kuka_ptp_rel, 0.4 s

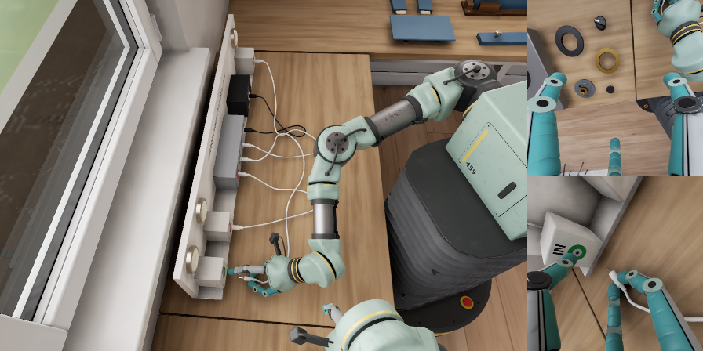R joints 84 -1 -110 70 69 -95 -43, 680 -6 731, 70 -28 -66, -61 24 -75, 46, tips 0 -68 147, 10 6 147, -12 5 147. L joints 117 34 -103 74 -112 122 -92, 561 244 991, 0 0 -100, 0 -100 0, 142, tips 0 82 147, 71 -41 147, -71 -41 147. Torso joints 212. Base. Camera 684 254 1690, -11 -50 -86, -96 29 -4

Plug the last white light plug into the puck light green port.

R: PTP_REL {A1 0.28, A2 0.21, A3 0.15, A4 0.48, A5 0.29, A6 -0.36, A7 0.13}
R: GRIP(30.9)
